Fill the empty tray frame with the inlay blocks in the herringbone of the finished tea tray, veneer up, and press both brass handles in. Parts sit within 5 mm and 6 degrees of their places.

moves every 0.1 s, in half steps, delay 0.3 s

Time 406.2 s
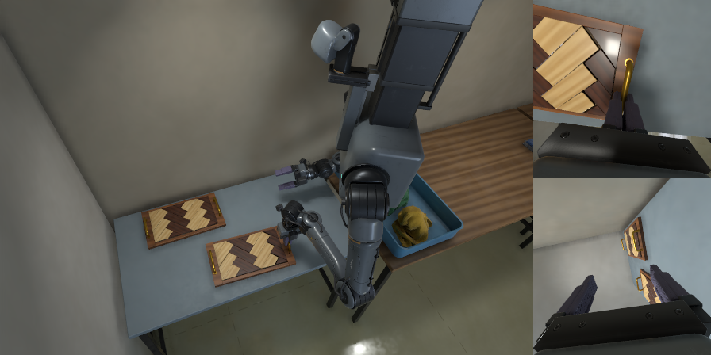C549 R522784497404520481520598504093e656735522 L534813434499600499595501530008e580758359

L500500500
L502502500
L502504500502500500500
L502504500
L502504500
L500504500
L498506500
L498506500
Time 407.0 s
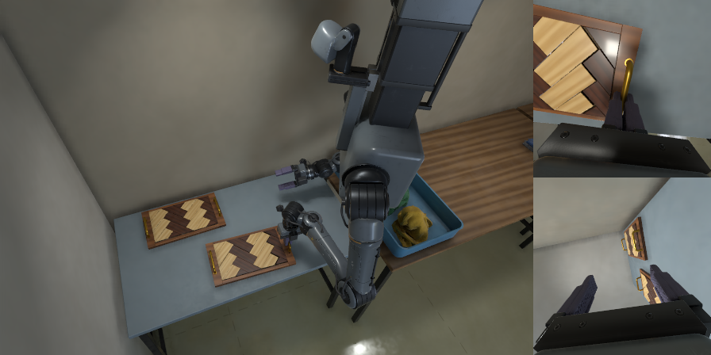C549 R522784497404520481520598504093e656735522 L534814434499600500595501530008e581758360

L500506500
L500506500
L500506502
hold
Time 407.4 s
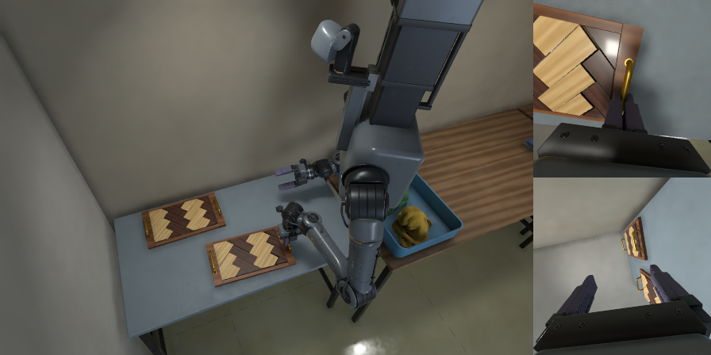C549 R522784497404520481520598504093e656735522 L534815434499600499595501530008e582759360

L500504502
L500504502
L500504502
L500504502
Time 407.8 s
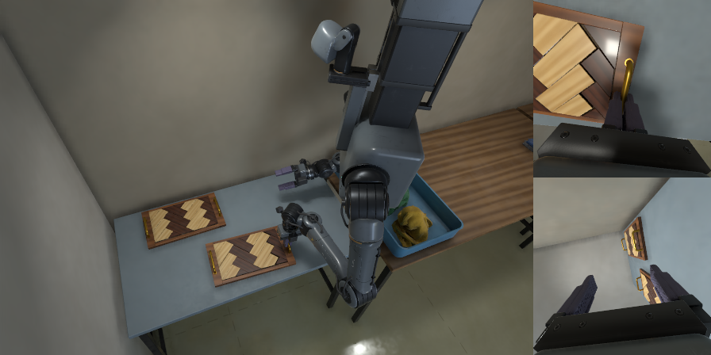C549 R522784496404520481520598504093e656735522 L534816434499600499595501530008e582759360

hold
hold
hold
L499500504
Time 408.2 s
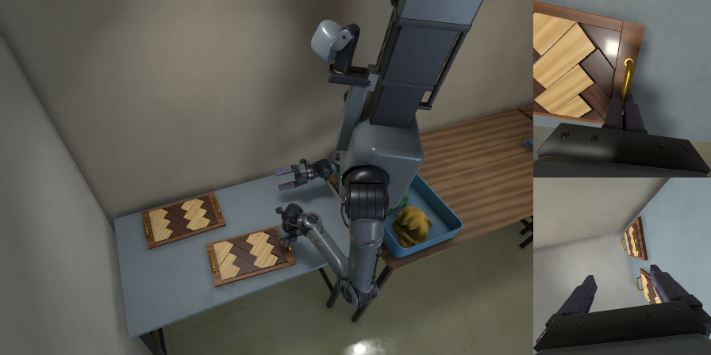C549 R522784497404520481520598504093e656735522 L534817434499600499595501530008e583759361

hold
hold
L499500504500500500514
L499500504500500500509
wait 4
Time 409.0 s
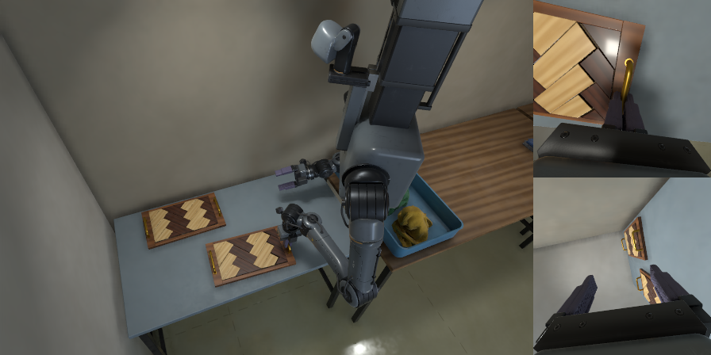C549 R522784496404520481520598504093e656735522 L534817434499600499595501530008e583759361

hold
L498494500
L498488502
L498484502
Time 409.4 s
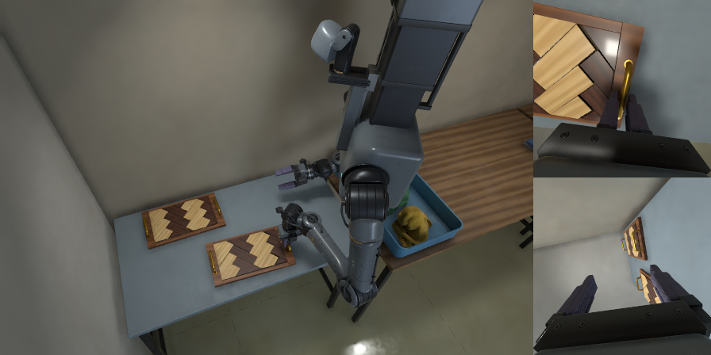C549 R522784497404520481520598504093e656735522 L534817435499600499595501530017e583759361

L500480502
L499480506
L496484510
L498490512
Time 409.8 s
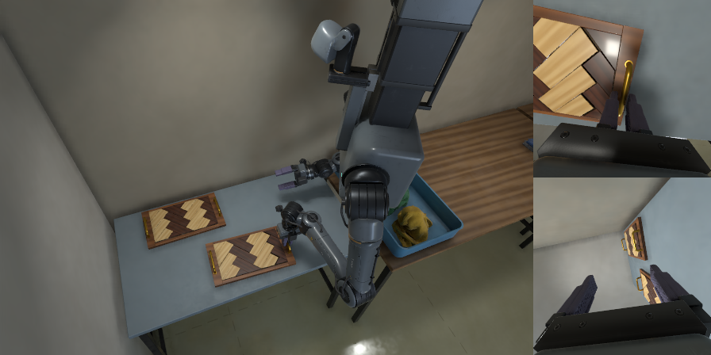C549 R522784497404520481520598504093e656735522 L533814435499600499595501530017e581759361

L498496514
hold
hold
hold
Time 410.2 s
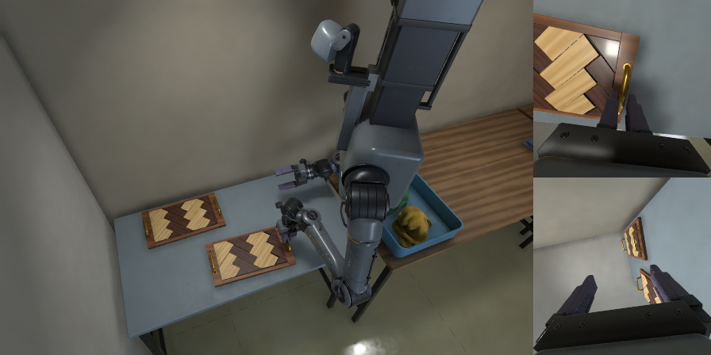C549 R522784497404520481520598504093e656735522 L533811437499600499595501530017e578759361

L500500500500500500482
hold
hold
hold
hold
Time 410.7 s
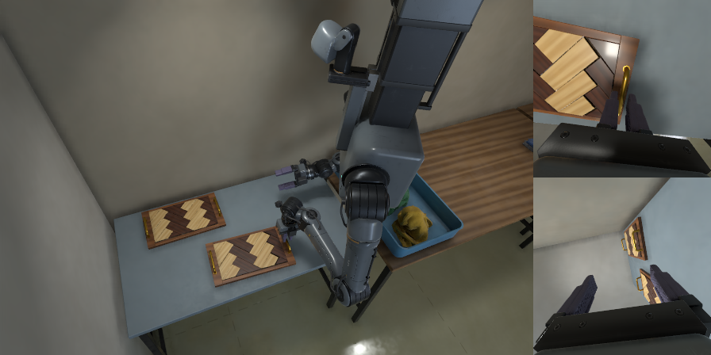C549 R522784497404520481520598504093e656735522 L533811438499600499595501530017e577759362

hold
hold
hold
hold
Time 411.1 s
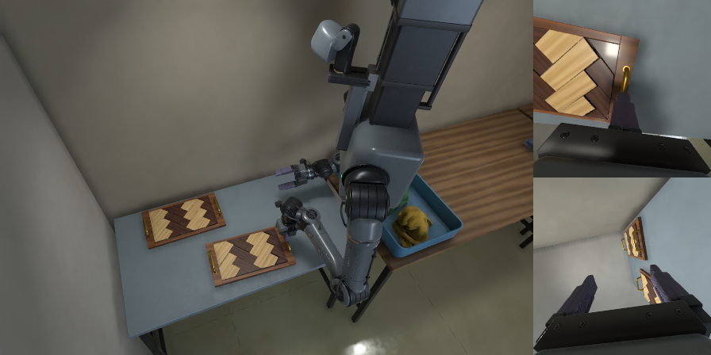C549 R522784497404520481520598504093e656735522 L533811438499600499595501530000e577759362

hold
L502502500
L502504500
L500506498
L500506498
L500506500
L500506502
L498508502
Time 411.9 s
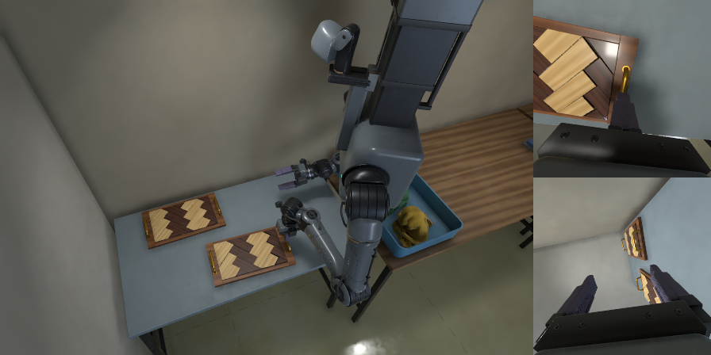C549 R522784497404520481520598504093e656735522 L533812438499600499595501530000e578759362

L498512500
L500514500
L500518500
L500520500
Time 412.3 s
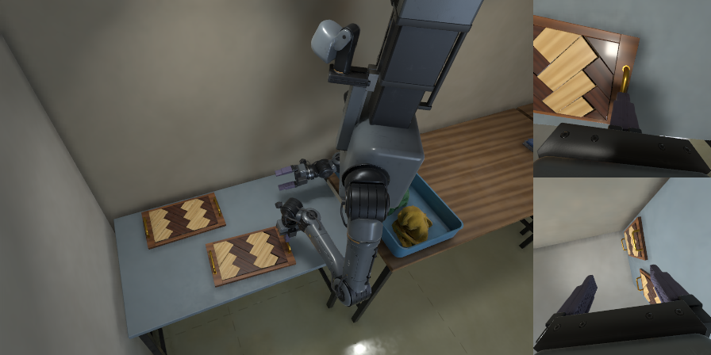C549 R522784496404520481520598504093e656735522 L533813438499600499595501530000e578759362

L500524500
L498526500
L498530502
L498532502
hold
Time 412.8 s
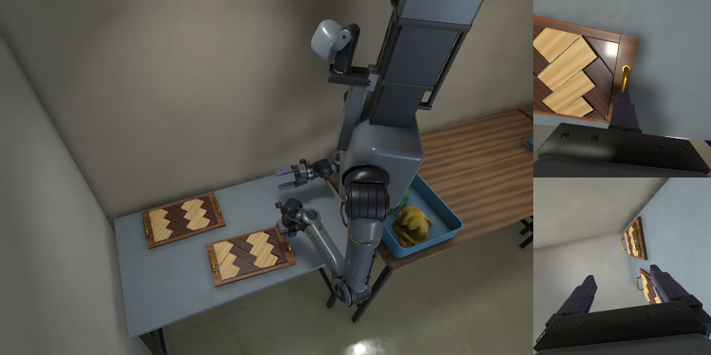C549 R522784496404520481520598504093e656735522 L533813438499600499595501530000e578759362

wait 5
L498530502
L498526502
L498520500
L498512500
L498504502
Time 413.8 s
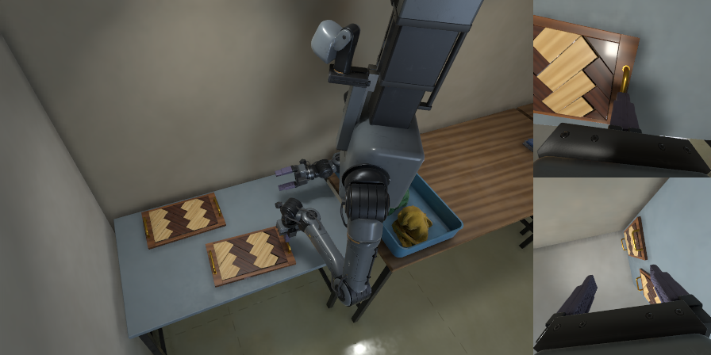C549 R522784496404520481520598504093e656735522 L533813438499600499595501530000e578759362

L498494502500500500540
L498476502502500500540
L503462494502500500540
L515464472500500500540
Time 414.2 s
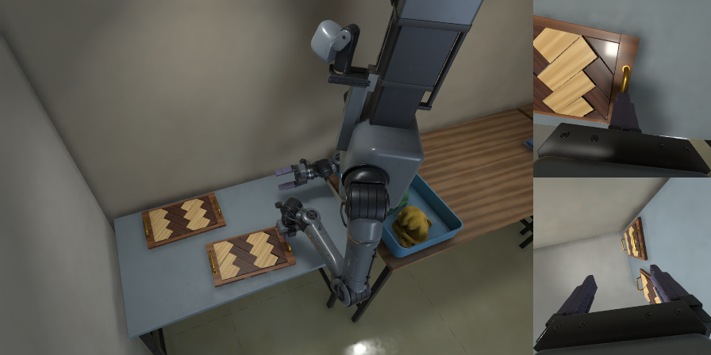C549 R522784497404520481520598504093e656735523 L533813438499600499595501530000e578760362

L522470451500504500540
L528482438498510500540
L531492434498516500540
L535496435500518500540
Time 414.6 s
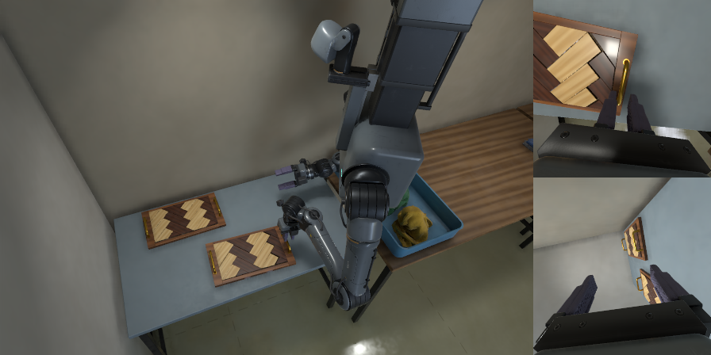C549 R522784497404520481520598504093e656735523 L535805434499600500595501530029e577758358

L536496435500518500529
L533496434500518500500e560456453
L529494434500518500500
L531494432498518500500
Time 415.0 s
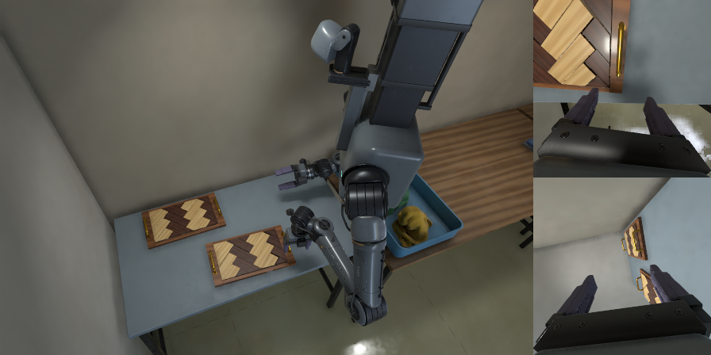C549 R522784497404520481520598504093e656735523 L542803419499600500598501518087e585751344

L531496434498518500500
L524498447500514500500
L518498464500510500500
L507500483
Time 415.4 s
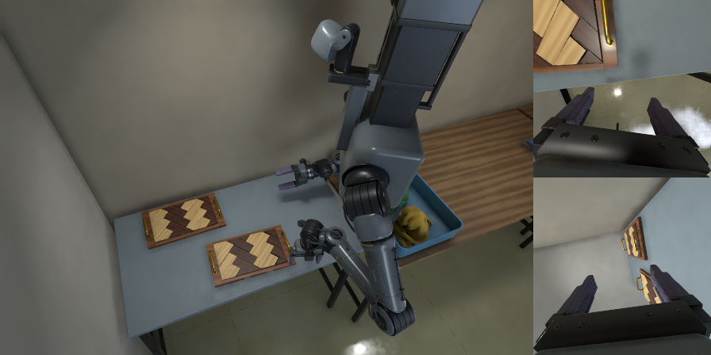C549 R522784497404520481520598504093e656734523 L549801404499600500600501504094e599741335

hold
hold
hold
hold
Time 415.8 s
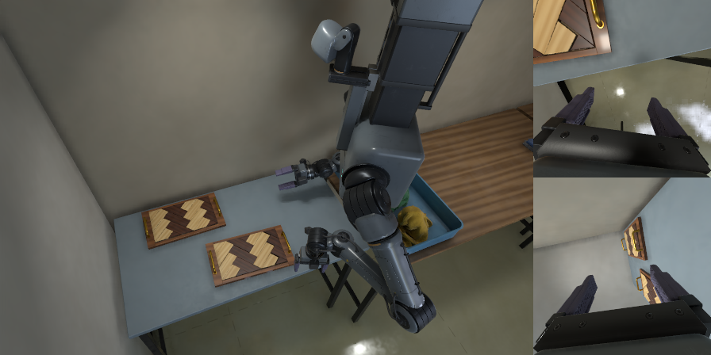C549 R522784497404520481520598504093e656734523 L552801398499600500600501498094e611735335

hold
hold
hold
hold
